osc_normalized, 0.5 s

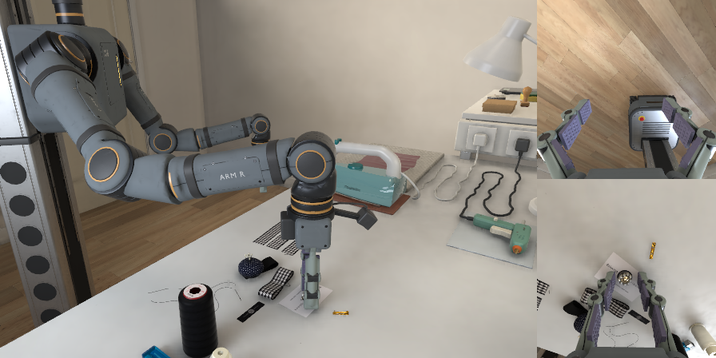R 520 -537 760, 0 0 -100, -14 -99 0, 37. L 532 216 653, 0 0 -100, 0 -100 0, 106. Camera 384 -1044 1148, 13 93 -35, 99 -14 -2

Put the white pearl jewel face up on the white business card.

[0.004, -0.001, 0.080, 0.007, 0.002, 0.001, 0.28, 0.000, 0.000, 0.000, 0.000, 0.000, 0.000, -1.00]
